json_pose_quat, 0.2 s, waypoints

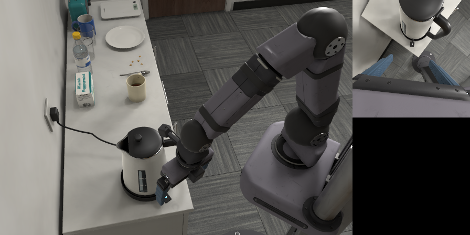R 285 238 195, 16 -5 -98, -30 -95 0, 128. Camera 41 641 1007, 36 -56 -75, -83 -55 1
{"arm": {"position": [0.285, 0.238, 0.195], "rotation": [0.013, 0.985, -0.150, 0.086], "gripper": 0.128}}

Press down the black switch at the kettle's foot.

{"done": true}
